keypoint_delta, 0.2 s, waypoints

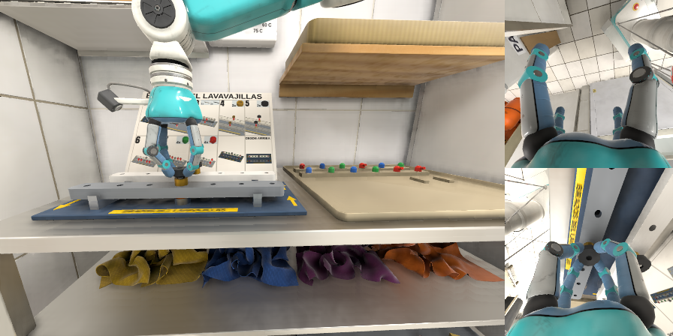R -125 59 284, 0 100 0, 49 0 87, 24, tips 0 -19 122, 19 0 123, 0 19 123, -19 0 123. L -404 5 -105, 0 100 0, 83 0 56, 126, tips 0 73 123, 73 0 123, 0 -73 123, -73 0 123. Base. Head -34 12. Camera 132, 0 20 98, 100 0 0

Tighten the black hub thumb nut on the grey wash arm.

R500500499496500521498500482t500509496i484500492m500484492r515500493 L500500500 B500500500
